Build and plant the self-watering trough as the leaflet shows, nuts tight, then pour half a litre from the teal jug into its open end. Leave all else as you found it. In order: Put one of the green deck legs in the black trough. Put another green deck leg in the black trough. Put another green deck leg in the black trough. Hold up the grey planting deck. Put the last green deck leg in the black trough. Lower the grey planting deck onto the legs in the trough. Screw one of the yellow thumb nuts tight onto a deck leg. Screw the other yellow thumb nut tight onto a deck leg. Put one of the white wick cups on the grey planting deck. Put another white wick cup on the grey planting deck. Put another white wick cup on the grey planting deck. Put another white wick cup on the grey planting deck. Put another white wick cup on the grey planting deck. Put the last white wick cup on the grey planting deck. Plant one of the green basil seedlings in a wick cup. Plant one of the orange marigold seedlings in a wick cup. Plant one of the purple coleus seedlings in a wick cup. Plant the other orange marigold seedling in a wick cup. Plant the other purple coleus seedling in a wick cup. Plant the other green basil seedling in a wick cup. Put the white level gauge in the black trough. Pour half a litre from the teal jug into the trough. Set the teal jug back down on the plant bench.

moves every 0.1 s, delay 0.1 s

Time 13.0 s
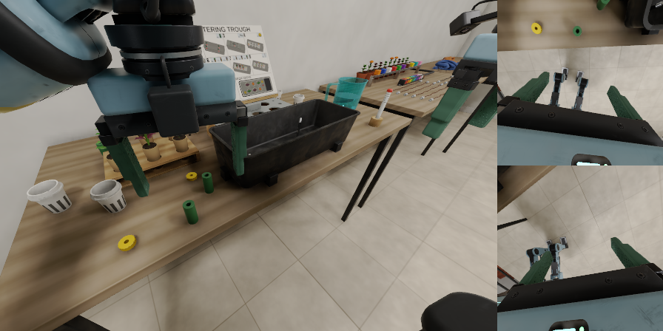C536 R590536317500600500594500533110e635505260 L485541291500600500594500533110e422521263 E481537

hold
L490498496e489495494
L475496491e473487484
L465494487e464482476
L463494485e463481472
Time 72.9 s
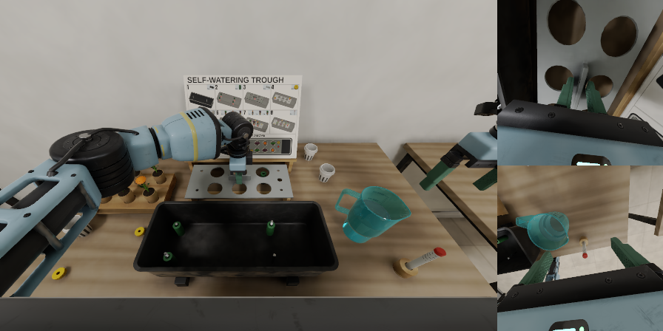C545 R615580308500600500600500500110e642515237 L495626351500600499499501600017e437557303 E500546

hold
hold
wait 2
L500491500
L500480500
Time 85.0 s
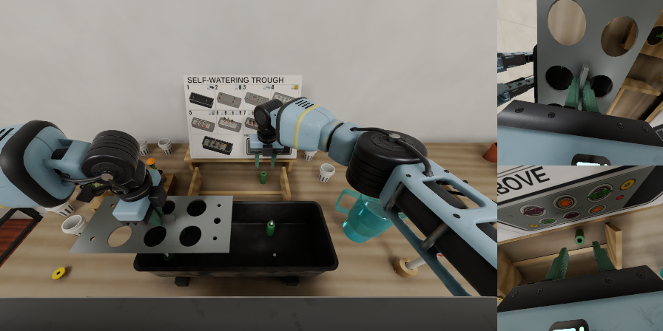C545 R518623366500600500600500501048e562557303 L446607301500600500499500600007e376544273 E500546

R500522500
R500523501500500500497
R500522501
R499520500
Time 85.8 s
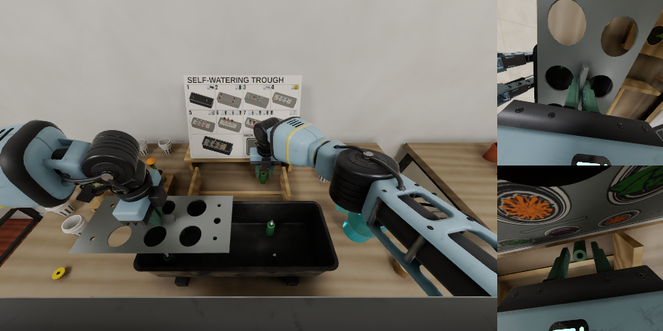C545 R518639366500600500600500501041e555566301 L446607301500600500499500600007e376544273 E500546

hold
R501500500500500500460
hold
hold
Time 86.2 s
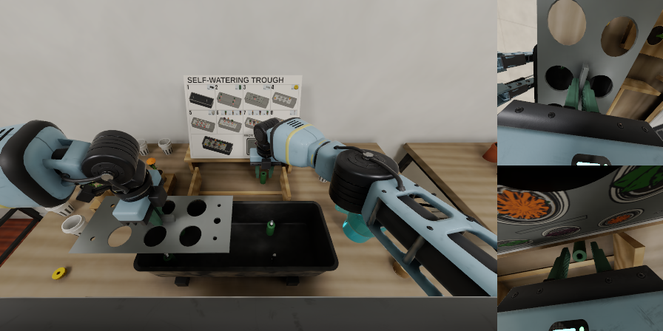C545 R518639366500600500600500501032e555566301 L446607301500600500499500600007e376544273 E500546

hold
hold
hold
R499490500
R499478501
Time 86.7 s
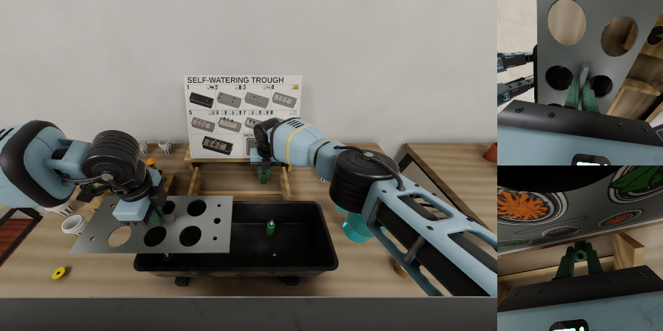C545 R518639366500600500600500501022e555566301 L446607301500600500499500600007e376544273 E500546

R500467501e513479505
R501462499
R501458499
R501456499
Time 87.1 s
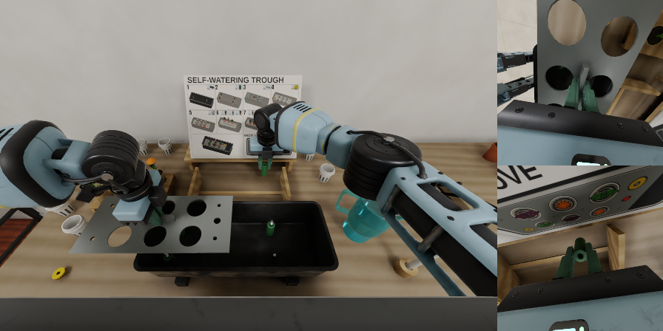C545 R518626366500600500600500501022e560558303 L446607301500600500499500600007e376544273 E500546

R500456493
R500459484e523476501
R500472471
R501486461
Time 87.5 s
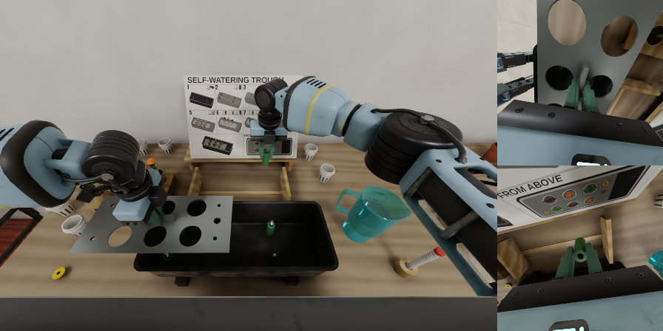C545 R518606362500600501600500501022e568549304 L446607301500600500499500600007e376544273 E500546

R501497455
R501499454e531496495
R502500453
R502500452
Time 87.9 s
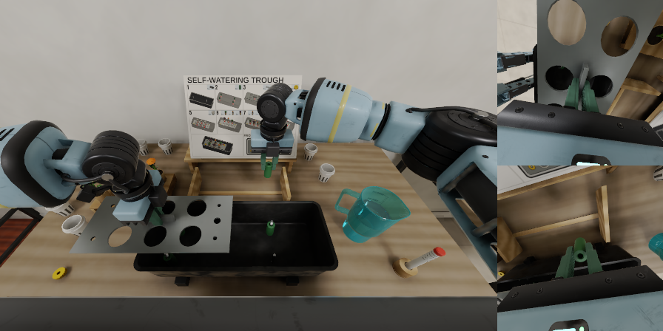C545 R519604343500600501600500501022e583546302 L446607301500600500499500600007e376544273 E500546

R502500451
R502500450e519497494
R501500450
R500499451
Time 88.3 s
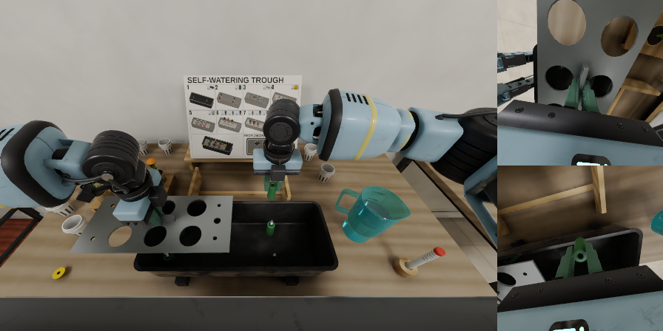C545 R520604324500600501600500501022e593545300 L446607301500600500499500600007e376544273 E500546

R500500452
R500500454
R501501458e503498499
R501502462
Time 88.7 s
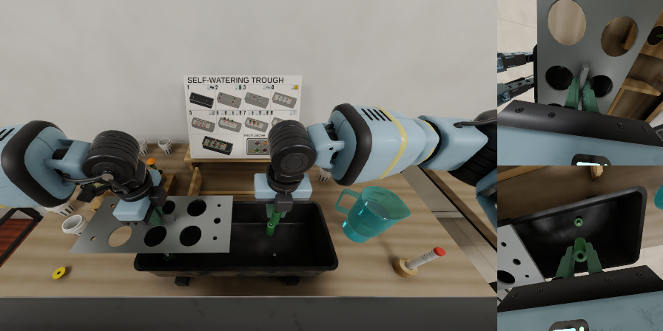C545 R520604302500600500600500501022e597545298 L446607301500600500499500600007e376544273 E500546

R501505468
R501508474
R500511484
R500512493
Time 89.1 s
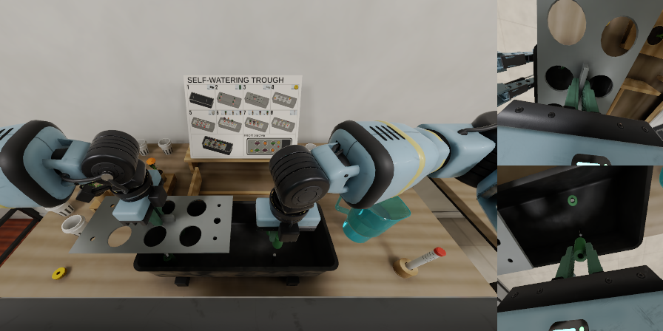C545 R521606289500600500600500501022e597545298 L446607301500600500499500600007e376544273 E500546

R500508499
R500503500
hold
hold
R500507500
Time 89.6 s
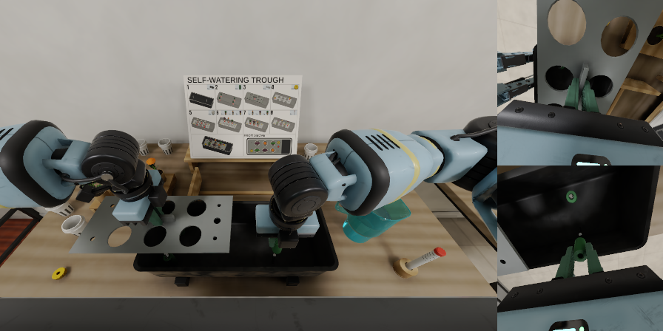C545 R521609288500600500600500501022e597548298 L446607301500600500499500600007e376544273 E500546

R501513500
R501516500
R500515501
R500515500
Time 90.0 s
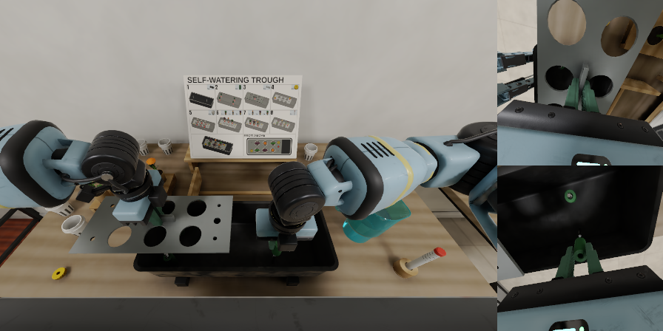C545 R521613288500600500600500501022e597550298 L446607301500600500499500600007e376544273 E500546

R500513500
R501512501
R501511501
R501510501e500502500
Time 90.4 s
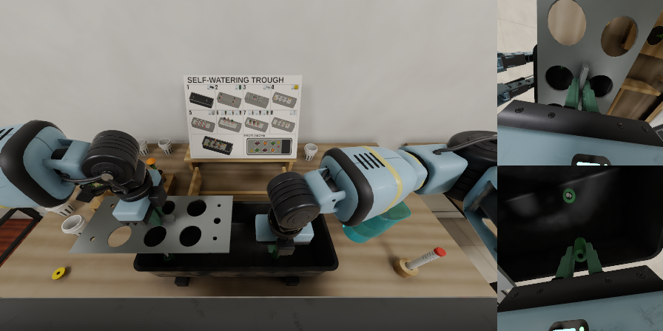C545 R521619289500600500600500501022e597554298 L446607301500600500499500600007e376544273 E500546

R501508501
R501507500
R501507500
R500504500
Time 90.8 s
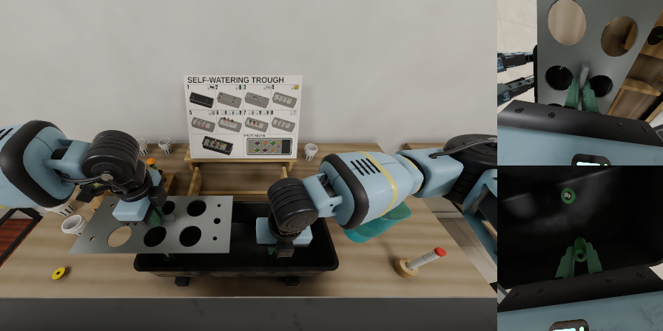C545 R521623289499600500600501501022e597555298 L447607301500600500499500600007e376544273 E500546

hold
hold
R500507500
R500515500
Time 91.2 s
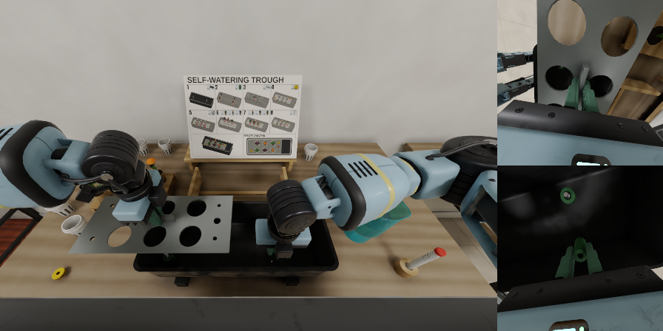C545 R521624289500600500600500501022e597556298 L446607301500600500499500600007e376544273 E500546

R500518500
R500516500
R500515500
R500514500
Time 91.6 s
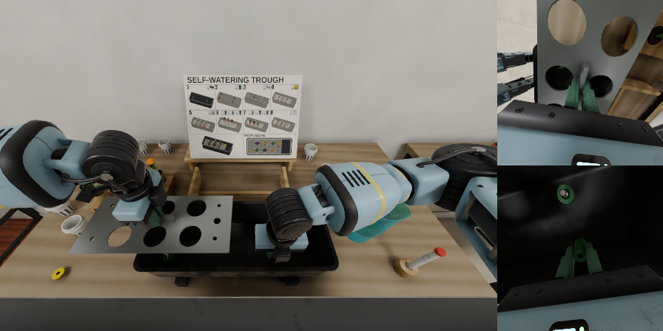C545 R521631289500600500600500501022e596560297 L446607301500600500499500600007e376544273 E500546

R500513499
R500511499
R500508500
R500506500500501500521
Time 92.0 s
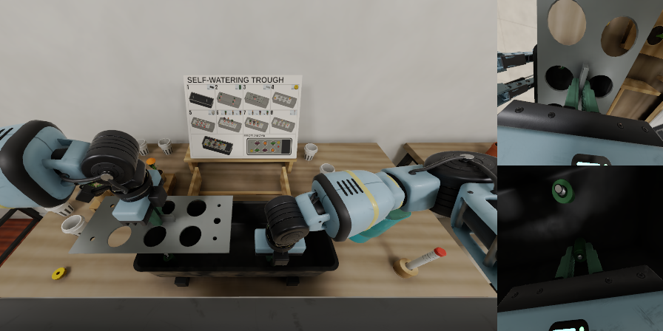C545 R521636289500600500600500501022e596564297 L446607301500600500499500600007e376544273 E500546

R500506500
hold
hold
hold
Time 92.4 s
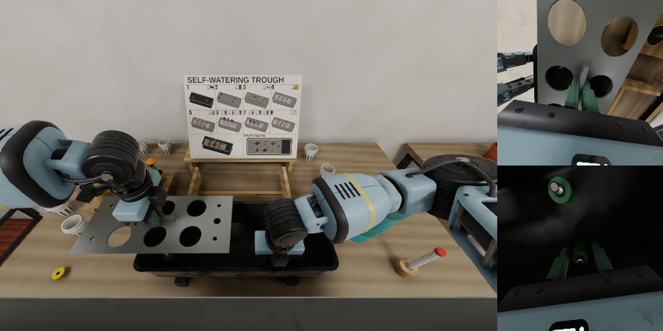C545 R521638289500600500600500500043e595565296 L446607301500600500499500600007e376544273 E500546

hold
hold
R501490500
R501480500500500500504e502485502
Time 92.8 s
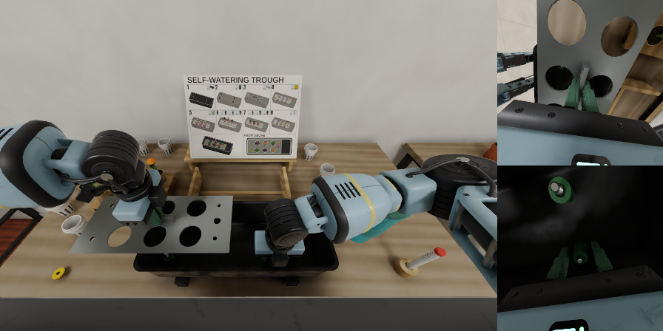C545 R521638289500600500600500500043e595565296 L446607301500600500499500600007e376544273 E500546

R501470500
R500463500
R501458500500499500500
R502456501500497500504
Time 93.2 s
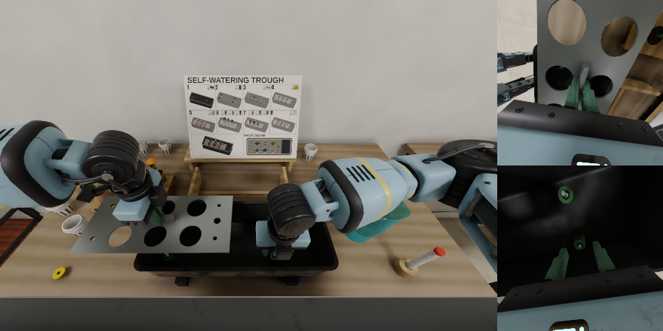C545 R521624289500600500600500500047e597558298 L446607301500600500499500600007e376544273 E500546

R505461501500492499500
R508470502500487499504e508477498
R510482503500485500500
R511491504500484500504
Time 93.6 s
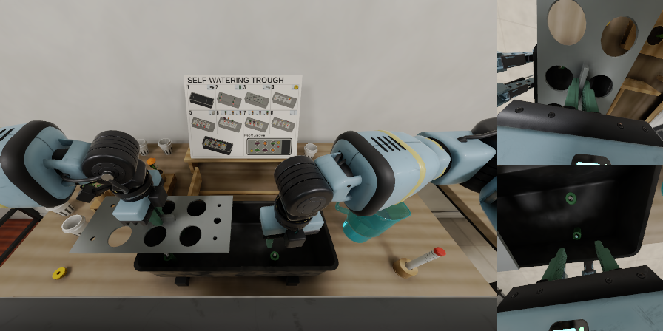C545 R524609290500600501599500514055e599547297 L447607301500600500499500600007e376544273 E500546

R512494505500483500500
R512494505499483500505
R512495504499484500500
R512496504500484500504
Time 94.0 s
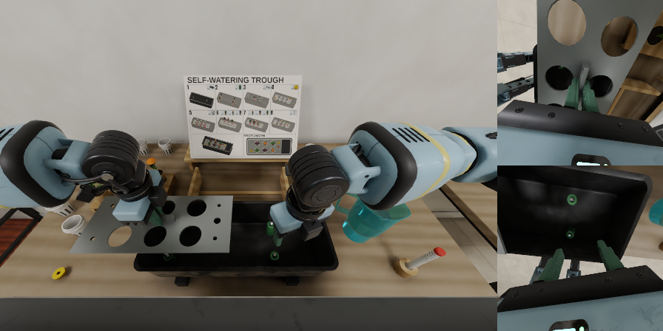C545 R529606291500600500592500538064e605545295 L446607301500600500499500600007e376544273 E500546

R512496504500483500500
R512495504500483499504
R512495504500484499500
R512494505500484500505
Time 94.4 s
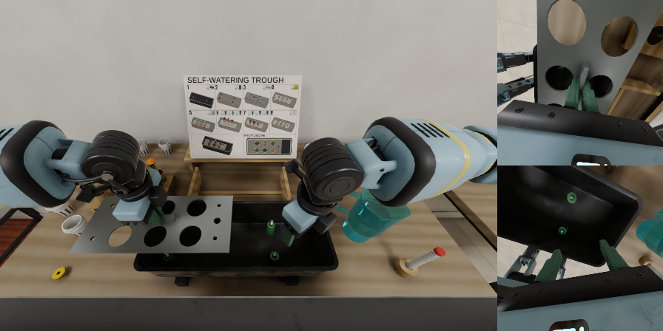C545 R534604293500600500580500560072e610544292 L446607301500600500499500600007e376544273 E500546

R512494505500484500500
R512494504500484500504e511494492
R512495504500483500500
R512495504500483500504
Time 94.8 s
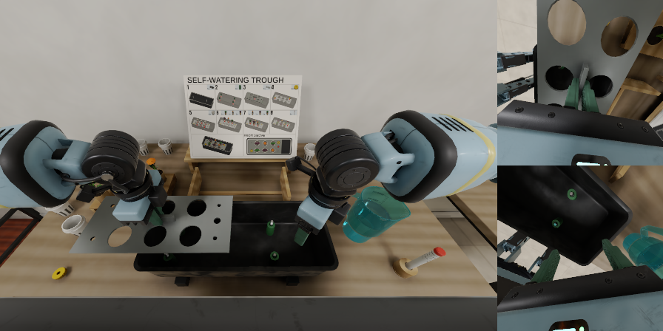C545 R539602295500600500563500578081e615542288 L446607301500600500499500600007e376544273 E500546

R512495504500484500500
R513495504500484500504
R513495504500484500500
R512495504500483500504
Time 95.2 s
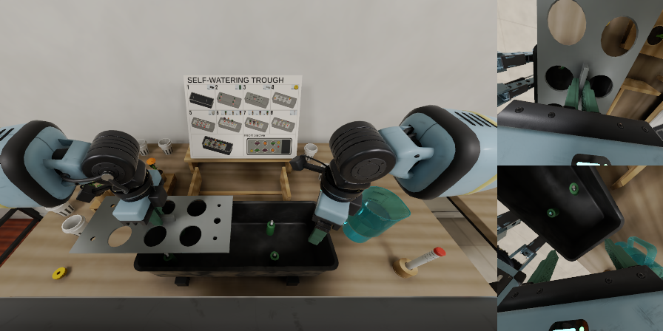C545 R544600297500600500542500591089e620542285 L446607301500600500499500600007e376544273 E500546

R512494504500484500500
R512494504501484500504
R511495504501486500500
R510496503500487499500
